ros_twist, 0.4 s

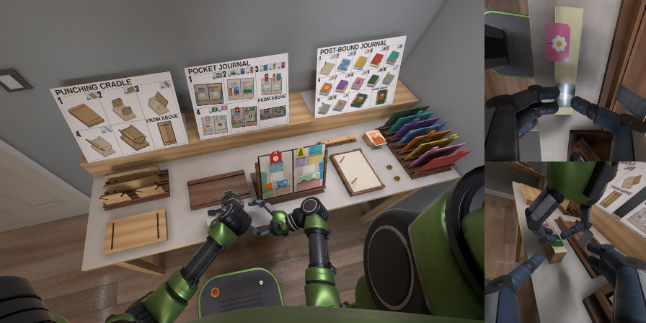R 356 -94 887, 51 81 -29, 81 -34 48, 65, tips 0 -42 145, 12 41 147, -12 40 146. L 374 -26 863, 5 0 -100, 100 2 5, 14, tips 0 16 127, 12 -16 129, -12 -16 129. Base. Camera 100 -13 1704, 52 -9 -85, -18 -98 0

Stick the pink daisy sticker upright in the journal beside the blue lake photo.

right_twist: {linear: {x: 0.000, y: 0.001, z: 0.001}, angular: {x: 0.02, y: 0.02, z: 0.00}}
right_gripper: {position: 0.064}
right_thumb: {thumb_x: 0.000, thumb_y: 0.002, thumb_z: 0.000}
right_index: {index_x: 0.000, index_y: -0.003, index_z: 0.000}
right_middle: {middle_x: 0.000, middle_y: -0.003, middle_z: 0.000}
left_twist: {linear: {x: -0.001, y: -0.001, z: 0.007}, angular: {x: 0.00, y: 0.02, z: 0.01}}
left_gripper: {position: 0.018}
left_thumb: {thumb_x: 0.000, thumb_y: 0.011, thumb_z: 0.005}
left_index: {index_x: 0.000, index_y: -0.009, index_z: 0.004}
left_middle: {middle_x: 0.000, middle_y: -0.009, middle_z: 0.003}
cmd_vel: {linear: {x: 0.000, y: 0.000}, angular: {z: 0.000}}
